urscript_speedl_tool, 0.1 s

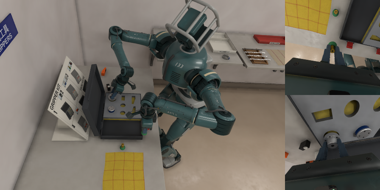R -108 934 907, -42 91 -4, 9 -1 -100, 30. L 86 836 585, 0 100 0, -4 0 100, 14. Base. Camera 999, 6 71 70, 100 -9 0

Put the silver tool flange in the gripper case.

speedl(in_tool([0.004, 0.000, 0.012, 0.00, 0.00, 0.00]), a=5) # right
rq_move(201) # right
speedl(in_tool([0.000, 0.000, 0.000, 0.00, 0.00, 0.00]), a=5) # left
rq_move(234) # left
set_base([0.000, 0.000, 0.00])
